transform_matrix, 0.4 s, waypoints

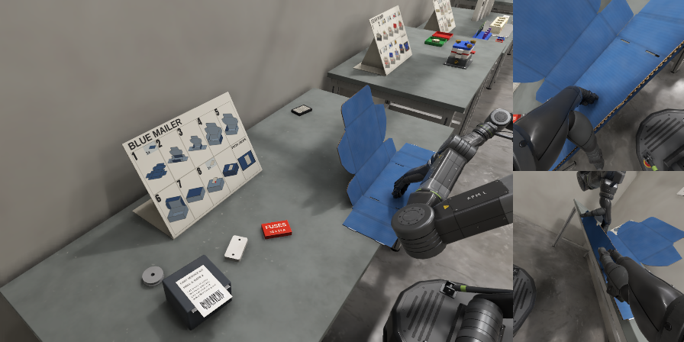R 260 -237 783, 16 32 -94, 43 83 35, 0, tips 55 104 74, 28 143 98, 5 40 64, -10 38 59, -24 37 54. L 309 56 809, -22 4 -97, -96 18 23, 96, tips -9 18 115, 21 -104 125, 4 -103 125, -13 -107 122, -28 -104 102. Base. Camera 198 1049 1550, 48 -64 -60, -79 -61 1
right matrix: -0.890 0.428 0.156 0.260 0.455 0.833 0.315 -0.237 0.005 0.352 -0.936 0.783; gripper: 0.000; thumb: 0.055 0.104 0.074; index: 0.028 0.143 0.098; middle: 0.005 0.040 0.064; ring: -0.010 0.038 0.059; little: -0.024 0.037 0.054
left matrix: -0.188 -0.956 -0.224 0.309 -0.982 0.183 0.043 0.056 0.000 0.228 -0.974 0.809; gripper: 0.096; thumb: -0.009 0.018 0.115; index: 0.021 -0.104 0.125; middle: 0.004 -0.103 0.125; ring: -0.013 -0.107 0.122; little: -0.028 -0.104 0.102
base: 0.000 0.000 0.000

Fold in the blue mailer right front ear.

right matrix: -0.891 0.426 0.156 0.265 0.454 0.834 0.313 -0.238 0.003 0.350 -0.937 0.785; thumb: 0.056 0.103 0.074; index: 0.027 0.144 0.096
left matrix: -0.188 -0.957 -0.222 0.309 -0.982 0.183 0.044 0.056 -0.001 0.227 -0.974 0.809; thumb: -0.008 0.016 0.115; index: 0.021 -0.106 0.124; middle: 0.004 -0.106 0.125; ring: -0.012 -0.107 0.122; little: -0.028 -0.104 0.103
